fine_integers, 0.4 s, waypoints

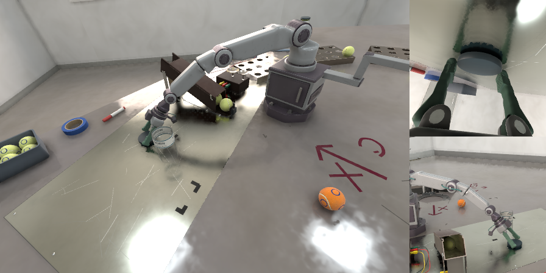R 602 -350 745, 55 -32 -77, 50 86 0, 82. Camera 822 289 1288, -48 -55 -68, -71 70 -6
60197,-34983,74518,6451,23771,-2271,8159

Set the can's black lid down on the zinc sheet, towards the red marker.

60113,-34916,73781,6421,23734,-2282,7499
